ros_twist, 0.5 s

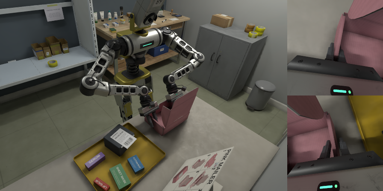R 441 -213 901, 57 0 -82, -2 -100 -2, 28. L 444 7 888, 58 -2 -81, -1 -100 2, 9. Base. Camera 927 -755 1684, -58 53 -62, 65 76 4

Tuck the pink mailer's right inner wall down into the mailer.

right_twist: {linear: {x: -0.001, y: 0.001, z: 0.010}, angular: {x: 0.00, y: 0.01, z: 0.00}}
right_gripper: {position: 0.030}
left_twist: {linear: {x: 0.000, y: 0.000, z: 0.000}, angular: {x: 0.00, y: 0.00, z: 0.00}}
left_gripper: {position: 0.007}
cmd_vel: {linear: {x: 0.000, y: 0.000}, angular: {z: 0.000}}
